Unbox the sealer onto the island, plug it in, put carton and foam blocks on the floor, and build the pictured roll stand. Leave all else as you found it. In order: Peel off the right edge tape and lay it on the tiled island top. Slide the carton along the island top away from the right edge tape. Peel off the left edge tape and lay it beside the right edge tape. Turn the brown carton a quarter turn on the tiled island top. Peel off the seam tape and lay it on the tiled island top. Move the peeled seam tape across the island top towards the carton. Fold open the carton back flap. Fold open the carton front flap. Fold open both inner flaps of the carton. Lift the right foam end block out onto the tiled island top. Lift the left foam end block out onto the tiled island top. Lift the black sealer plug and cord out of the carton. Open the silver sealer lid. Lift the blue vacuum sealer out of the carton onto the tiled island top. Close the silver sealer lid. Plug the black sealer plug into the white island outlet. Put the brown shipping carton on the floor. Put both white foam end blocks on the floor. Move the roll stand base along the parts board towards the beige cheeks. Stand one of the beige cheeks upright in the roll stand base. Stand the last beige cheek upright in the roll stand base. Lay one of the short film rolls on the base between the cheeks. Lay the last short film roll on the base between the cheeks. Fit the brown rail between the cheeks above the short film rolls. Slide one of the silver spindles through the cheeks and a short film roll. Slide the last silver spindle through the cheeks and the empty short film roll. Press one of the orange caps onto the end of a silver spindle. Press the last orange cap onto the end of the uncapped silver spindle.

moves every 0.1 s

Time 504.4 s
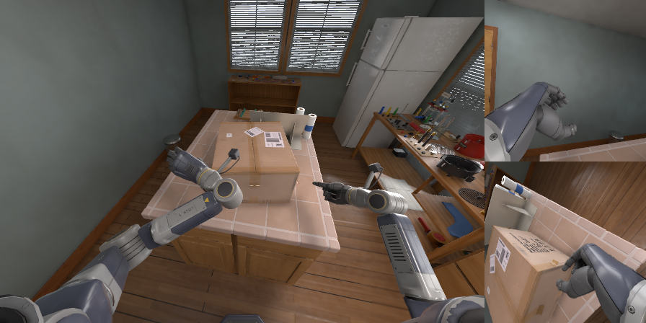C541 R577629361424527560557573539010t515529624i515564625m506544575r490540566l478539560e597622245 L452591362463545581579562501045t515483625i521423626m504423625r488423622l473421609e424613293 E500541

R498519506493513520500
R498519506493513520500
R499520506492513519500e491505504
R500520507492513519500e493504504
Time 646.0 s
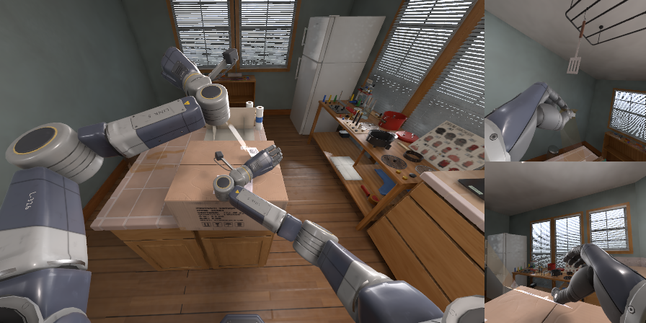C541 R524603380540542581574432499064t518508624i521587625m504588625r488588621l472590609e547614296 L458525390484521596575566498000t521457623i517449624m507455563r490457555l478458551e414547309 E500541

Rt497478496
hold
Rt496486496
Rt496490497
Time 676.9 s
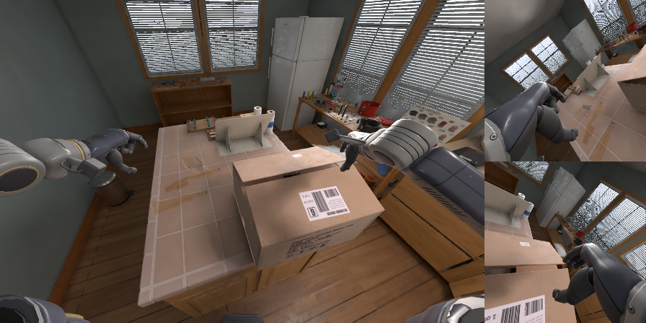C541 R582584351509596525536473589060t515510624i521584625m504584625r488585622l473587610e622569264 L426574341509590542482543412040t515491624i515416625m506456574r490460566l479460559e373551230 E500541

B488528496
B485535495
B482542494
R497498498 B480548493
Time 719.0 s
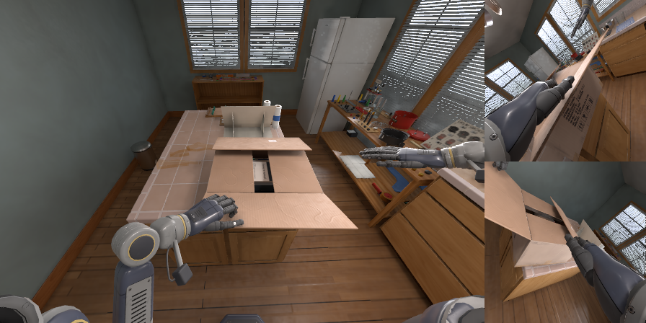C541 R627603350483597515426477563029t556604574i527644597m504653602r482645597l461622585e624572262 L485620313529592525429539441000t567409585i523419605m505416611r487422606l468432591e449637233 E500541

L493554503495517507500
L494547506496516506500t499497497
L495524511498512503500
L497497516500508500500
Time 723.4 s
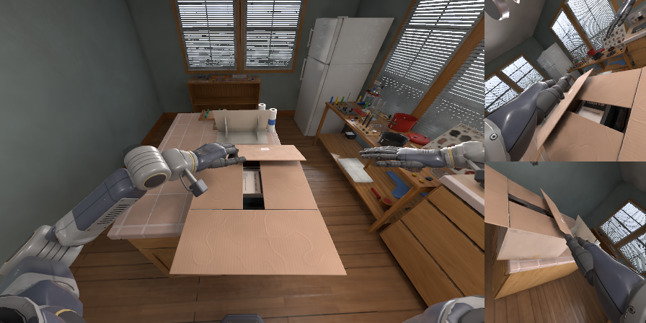C541 R627603350483597515426478563029t556604574i527644597m504653602r482645597l461622585e624572261 L487590344528590532441543431000t565404580i523419605m505416611r487422606l468432591e394595285 E500541

B541475498
B534480499
B524486499
B513492499
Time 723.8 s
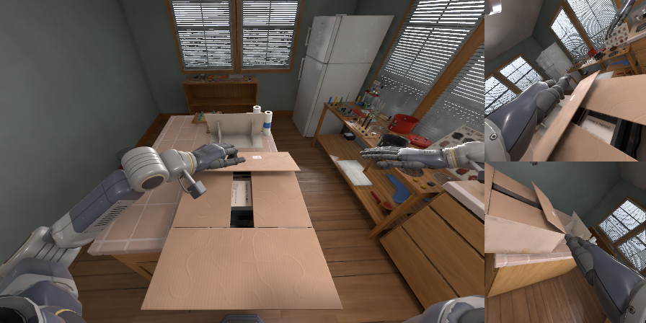C541 R626603348483597514426478563029t556604574i527644597m504653602r482645597l461622585e623572257 L486590343527591532441542431000t565404580i523419605m505416611r487422606l468432591e392595281 E500541

hold
hold
hold
hold
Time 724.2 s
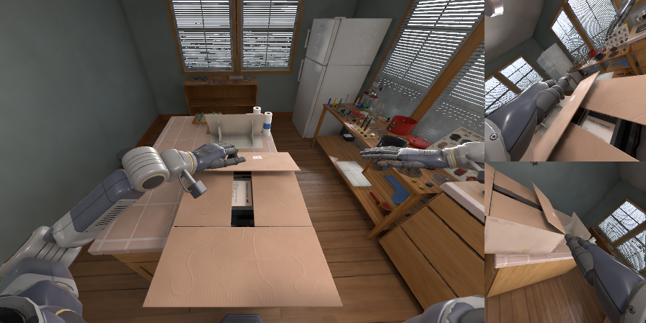C541 R627602349483597515426477563029t556604574i527644597m504653602r482645597l461622585e625572261 L487590344528590533441543431000t565404580i523419605m505416611r487422606l468432591e394595285 E500541

hold
hold
hold
L498499497500500500500
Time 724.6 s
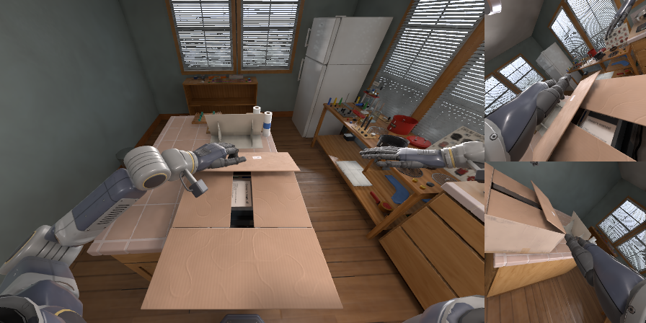C541 R627603349483597514426478563029t556604574i527644597m504653602r482645597l461622585e624572260 L487590344527591532441542431000t565404580i523419605m505416611r487422606l468432591e394595284 E500541

hold
hold
R488507500
R476517503
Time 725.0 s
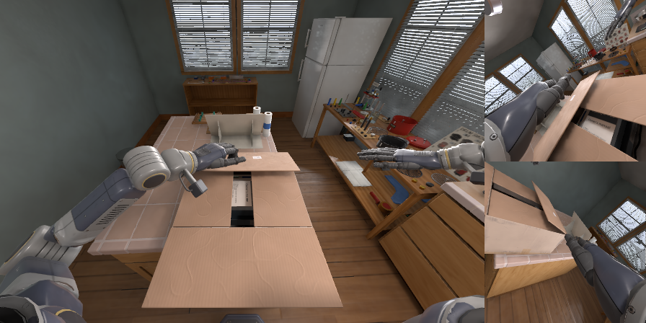C541 R624605350483597515426478563029t556604574i527644597m504653602r482645597l461622585e624573260 L487590344527591532441542431000t565404580i523419605m505416611r487422606l468432591e394595285 E500541

R466524504
R459528503e498520491
R455531502
R454531503501499500500
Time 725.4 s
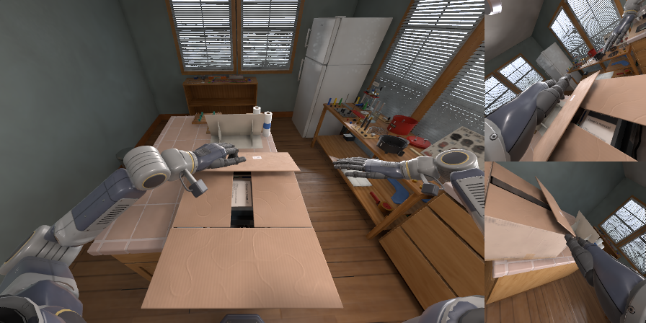C541 R608617352483598514426478563029t556604574i527644597m504653602r482645597l461622585e623582256 L487590344527591532441542431000t565404580i523419605m505416611r487422606l468432591e394595284 E500541

R455531503e493522500
R456530504e493518501
R459526504e493516504
R462519504e494512506
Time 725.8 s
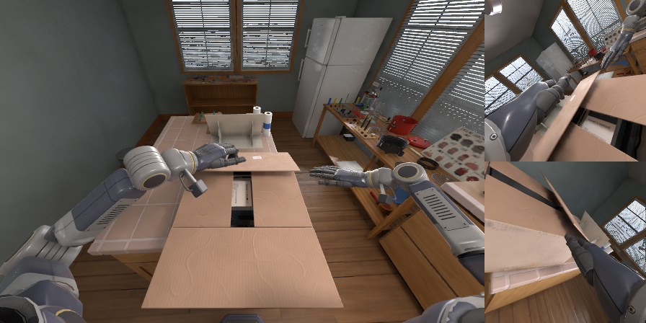C541 R587631354483597514425478563029t556604574i527644597m504653602r482645597l461622585e620591256 L487590344527591532441542431000t565404580i523419605m505416611r487422606l468432591e394595285 E500541

R467510504e495508507
R472504505e497502509
R474502504
R474500505
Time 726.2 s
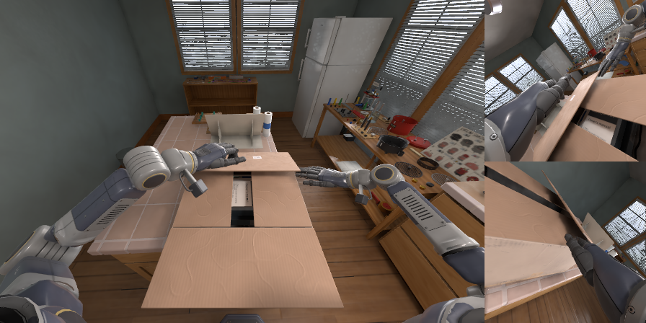C541 R576633357483597515425478563029t556604574i527644597m504653602r482645597l461622585e619593259 L487590344527591532441542431000t565404580i523419605m505416611r487422606l468432591e394595285 E500541

R474499505
R476495507500501500500
R480480512500505500500m500499502e501486516
R484464518501509500500e504475519
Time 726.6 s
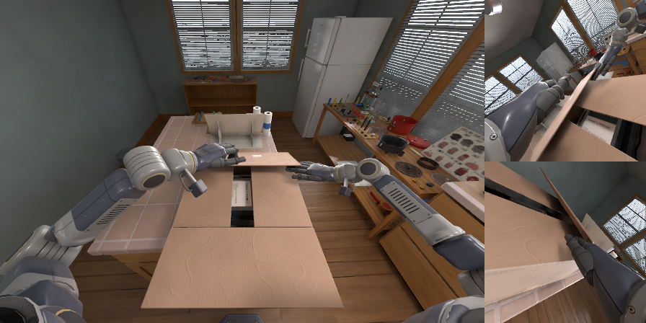C541 R565628362484598515429478567029t556604574i527644597m504652603r482645598l461622585e618590265 L487590344527591532441542431000t565404580i523419605m505416611r487422606l468432591e394595284 E500541

R487458522501511500500m501500500e502472522
R488461526501511500500m500501499e498472526
R488469533501511500500e493474531 L499500499
R488478539500511500500m500501499e487478535
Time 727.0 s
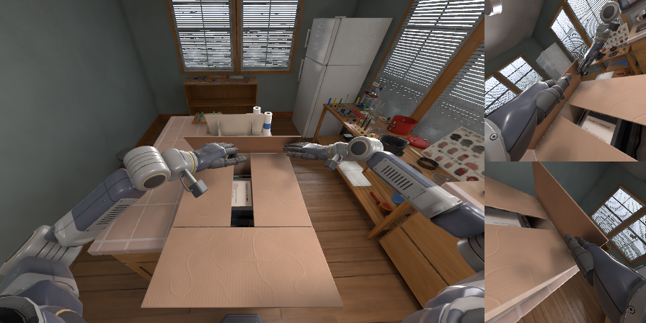C541 R560613376487597518441478578029t556604574i527644597m504653602r483644599l461622585e618578276 L487590344527591532441542431000t565404580i523419605m505416611r487422606l468432591e394595285 E500541

R487486544500511500500e481482538
R487494545500511500500r499502497e477486537
R487506543498512499500e472490537
R487516540496513497500e467494536
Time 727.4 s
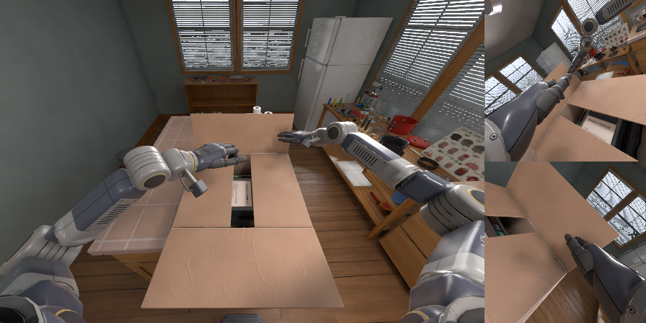C541 R555613396491598517456481588030t556604574i527644597m504653602r482646596l461622585e608571292 L487590344527591532441542431000t565404580i523419605m505416611r487422606l468432591e394595284 E500541

R487525536496513497500e464498534
R487530529496512497500r500499501e464501529
R491526514496510498500
R495516499497507498500r500499501
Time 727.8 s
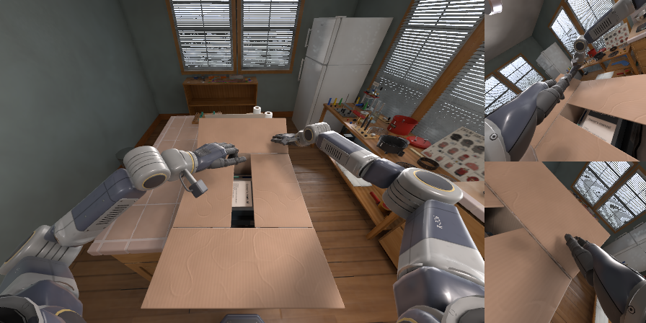C541 R551623406496599512471488595030t556604574i527644597m505654601r482645597l461622585e595571304 L487590344527591532441542431000t565404580i523419605m505416611r487422606l468432591e394595284 E500541

R501494483499502499500
R505472472501498500500
R507462468501497500500e526481480
R505462469501496500500e521480483
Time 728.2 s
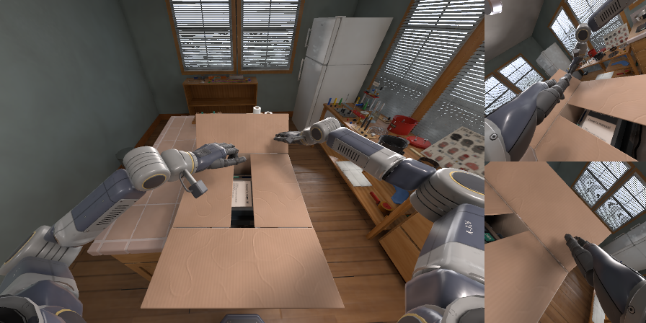C541 R552614397496599513470487594030t556604574i527644597m505653602r482645597l461622585e602565298 L487590344527591532441542431000t565404580i523419605m505416611r487422606l468432591e394595284 E500541

R504468475e516486484
R502477481500497501500e510490490
R500488490500498501500e506495493
hold
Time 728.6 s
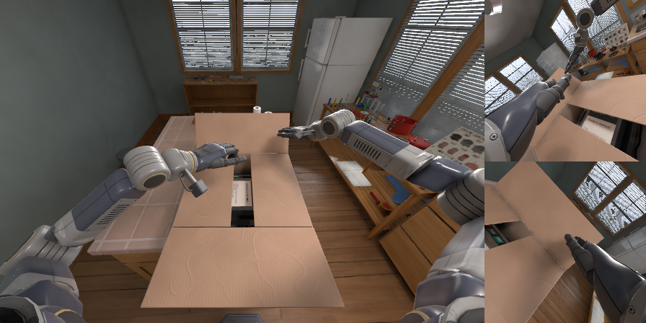C541 R553603389495599514466485593030t556604574i527644597m505653602r482645597l461622585e608560292 L487590344527591532441542431000t565404580i523419605m505416611r487422606l468432591e394595285 E500541

R500499498
hold
R500499498
hold
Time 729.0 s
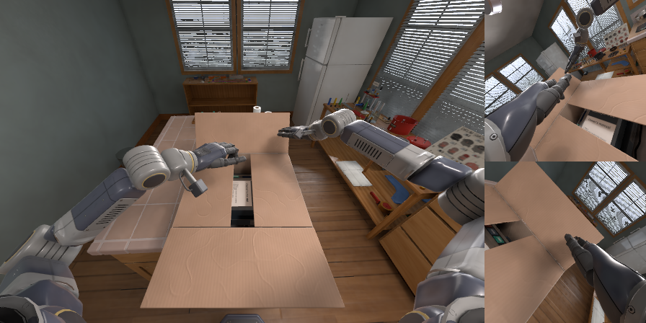C541 R553603389495599513466486593030t556604574i527644597m505653602r482645597l461622585e608560292 L487590344527591532441542431000t565404580i523419605m505416611r487422606l468432591e394595285 E500541

hold
R501500499
hold
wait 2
Ri500497503m500499501
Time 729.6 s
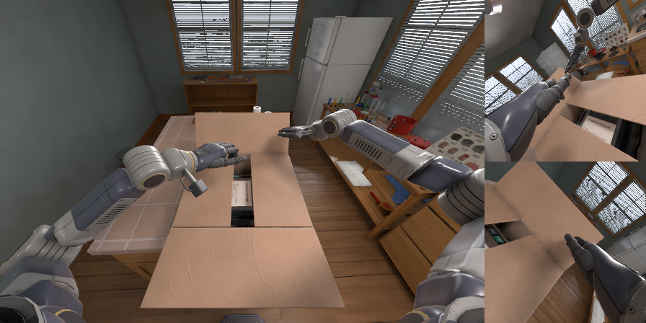C541 R553603389495599513466486593030t556604574i527644597m505653602r482645597l461622585e608560292 L487590344527591532441542431000t565404580i523419605m505416611r487422606l468432591e394595284 E500541

Rt502498501i499482513m500490509r501496504l500500501
Rt505496502i497458515m500466517r502479515l501491508
Rt507495503i497449506m500445512r503456515l504471514
Rt506494504i498460495m500449500r503448505l507456507
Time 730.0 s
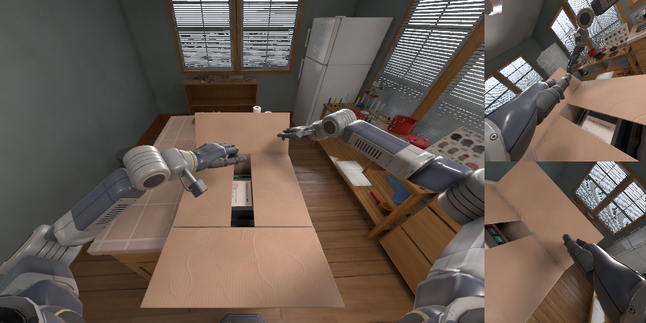C541 R553603389495599513466486593000t560600576i524600613m505616619r484620612l462609596e608560292 L487590344527591532441542431000t565404580i523419605m505416611r487422606l468432591e394595285 E500541

Rt504495503i499482494r502459494l506461496
Rt502497502i500493496l503478493
Rm500495497r501492496
Rl501497499
